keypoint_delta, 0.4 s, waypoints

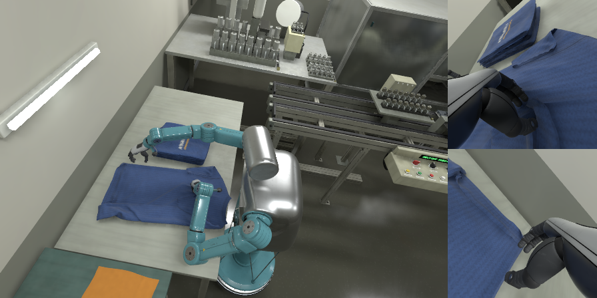R -344 1141 918, 0 100 0, -100 0 -3, 50, tips 15 15 124, 21 79 125, 4 79 125. L 1 1186 750, 1 100 -1, 45 -1 -89, 35, tips 15 -22 124, 21 -72 126, 4 -72 125. Base. Camera 1219, 9 73 68, 99 -13 0

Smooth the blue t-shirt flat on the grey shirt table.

R500500500505500500496500500t500500500i500500500m500500500 L503449618476500499523499502t500500500i500500500m500500500 B500500500
